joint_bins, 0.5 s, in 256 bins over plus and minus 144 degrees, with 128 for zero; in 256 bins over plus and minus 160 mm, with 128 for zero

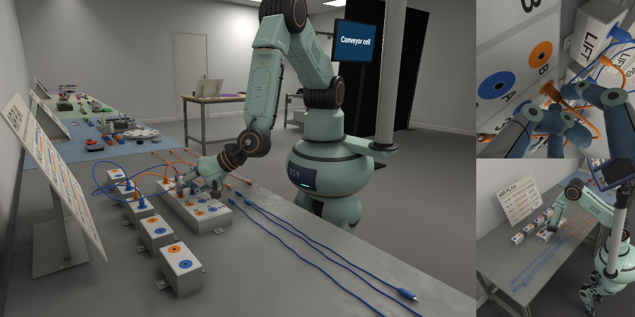R joints -19 42 114 -105 50 159, 541 2 61, 58 -57 -59, 42 -41 81, 24, tips 0 28 102, 15 6 141, -14 8 142. Torso joints 286. Base. Camera 827 714 390, -53 -79 -30, -83 55 1

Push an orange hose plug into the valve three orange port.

128 128 128 128 128 128 45 128 128 128 124 128 132 131 128 131 128 128 128 128
